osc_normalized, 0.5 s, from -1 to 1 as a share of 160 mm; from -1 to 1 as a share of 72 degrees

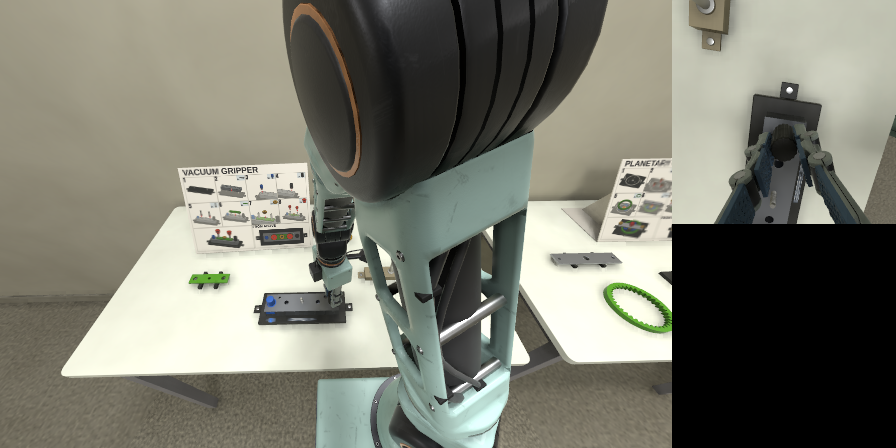R 312 135 76, 0 0 -100, -91 -41 0, 25. Base. Camera 1 133 674, 70 -2 -71, -2 -100 0

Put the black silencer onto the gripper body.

[0.001, 0.000, -0.001, 0.001, -0.003, -0.678, 0.99, 0.000, 0.000, 0.000]
